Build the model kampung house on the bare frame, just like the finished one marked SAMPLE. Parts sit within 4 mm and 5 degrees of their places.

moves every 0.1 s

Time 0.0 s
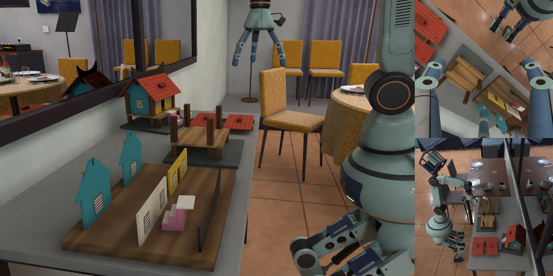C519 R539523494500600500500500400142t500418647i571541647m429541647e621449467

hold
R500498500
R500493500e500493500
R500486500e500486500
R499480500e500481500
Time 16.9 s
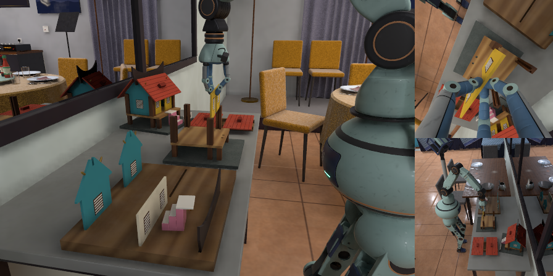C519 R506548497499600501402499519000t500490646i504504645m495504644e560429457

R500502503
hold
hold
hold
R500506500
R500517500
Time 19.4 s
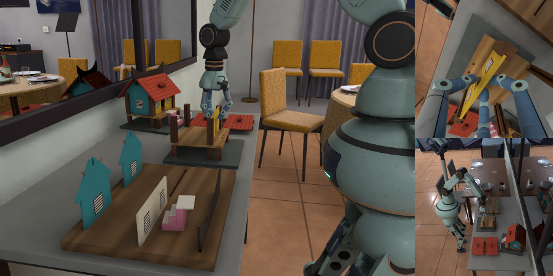C519 R506568497499600500402499519025t500477646i517510646m484510646e551439464

hold
hold
R501488499m499501501
R501476498
R499473494
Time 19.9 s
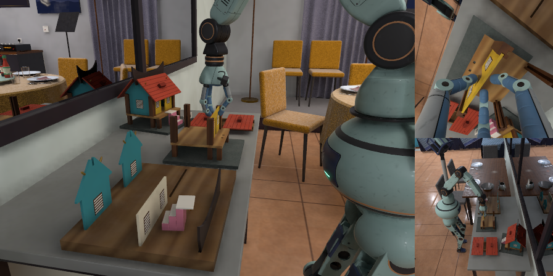C519 R506563497499600500402499519028t500478647i519511646m481511647e553436462

R496478487
R490483472
R485489457
R482496446
R482501443
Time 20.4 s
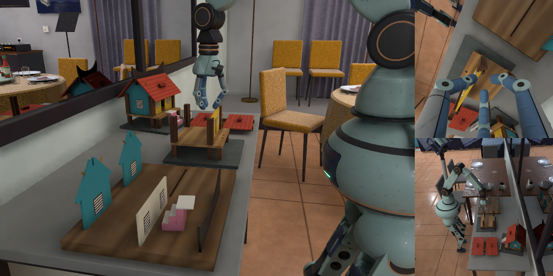C519 R500555480499600500402499519028t500478647i519511646m481511647e555431452

R481503440
R481504439
R481506439
R481508439499501500500
R480510440
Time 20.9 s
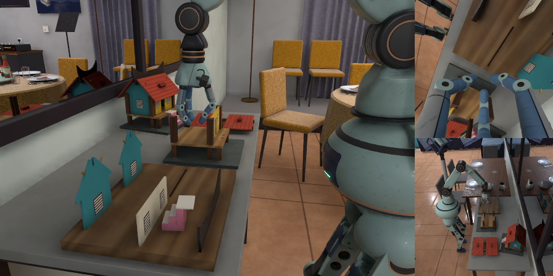C519 R490558447499600500402499519028t500478647i519511646m481511647e549432437

R479511442499500500500
R479511442
R480512440499500500500
R481512441
R482511442
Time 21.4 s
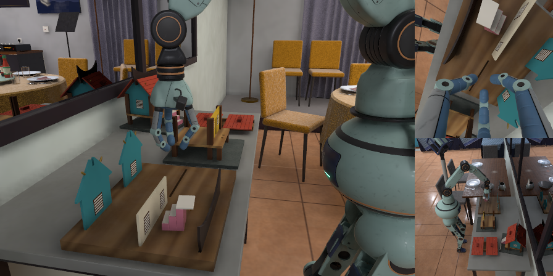C519 R481563418500600500402500520028t500478647i519511646m481511647e540439422

R483510444
R484511446
R486511454
R489511462
R493511477
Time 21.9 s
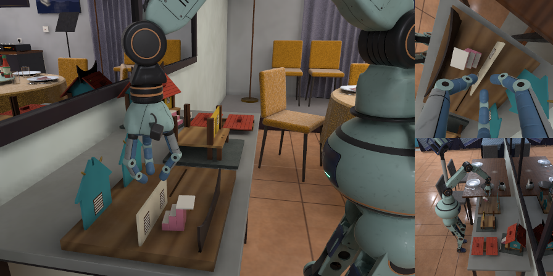C519 R472570388500600500402500520028t500478647i519511646m481511647e534449408

R496510489
R499506497500500500500
R499502499
hold
hold
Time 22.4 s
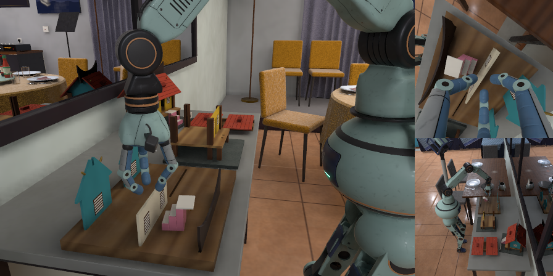C519 R471572385500600500402500520028t500478647i519511646m481511647e532452407

hold
R500512501
R500523501
R500525500
R499518500
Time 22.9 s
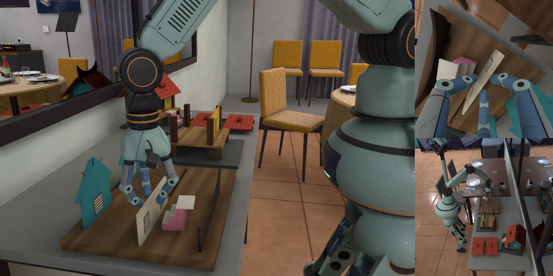C519 R471581385500600500402500520028t500478647i519511646m481511647e529456406

R500510500
hold
hold
hold
Rt500506500i497498501m505497500
hold
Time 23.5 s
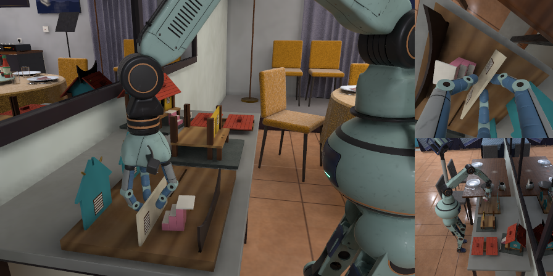C519 R471582385500600500402500520026t500479647i518511647m482511647e528458406

Rt500506500i496497500m505497500
Rt500506500i495497500m505497500
Rt500505500i495497500m505497500
Rt500506500i495497500m505497500
Ri494497499m505496499
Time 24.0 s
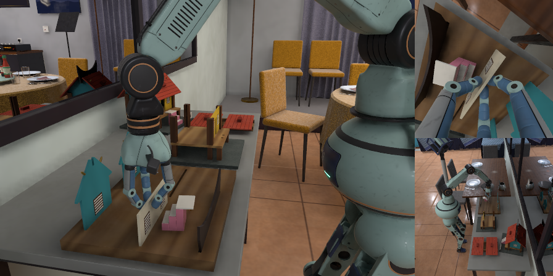C519 R471582385500600500402500520009t500488648i511507647m490507648e528458406

Rt500500499i499499499m506496499
Rm506496499
Rt500510495i491494495m509494494
Rt500523488i476486483m522486481
Rt500532479i466480469m532480467
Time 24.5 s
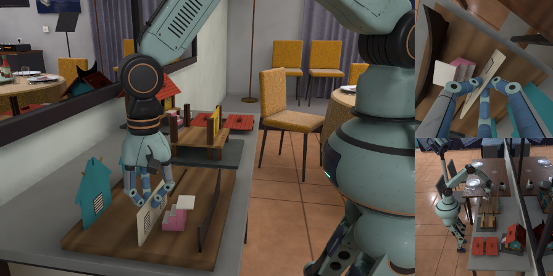C519 R471582385500600500402500520001t500490646i506505645m495505646e528458406

Rt500533476i466479466m534478463
R500493500i467479466m533478464
R500481500
R501471505
R501467514
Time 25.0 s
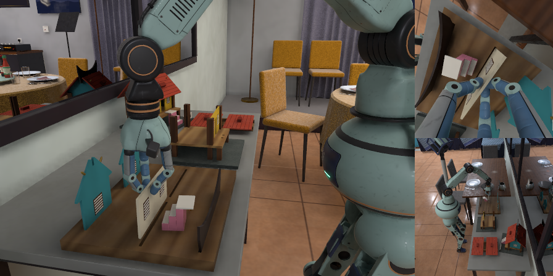C519 R471573387500600500402500520000t500491646i505506645m496505646e531453407

R501467527
R501467541
R500469552
R501474557501500499500
R502477559
